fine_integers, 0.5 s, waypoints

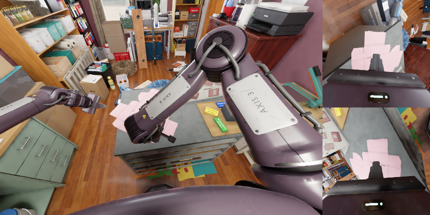R 437 -56 165, 48 -30 -82, -70 44 -57, 0. L 660 297 165, 48 -30 -83, 70 -44 56, 0. Base. Head -9 49. Camera 134 -9 700, 65 -10 -75, -15 -99 0
43681,-5650,16509,-13338,24125,-7494,0,66027,29725,16484,22686,12523,3857,0,0,0,0,-1485,8509

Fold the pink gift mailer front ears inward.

43736,-5755,7729,-13347,24196,-7350,4,65994,29547,7606,22751,12549,3830,0,0,-9,-1,-1479,8510
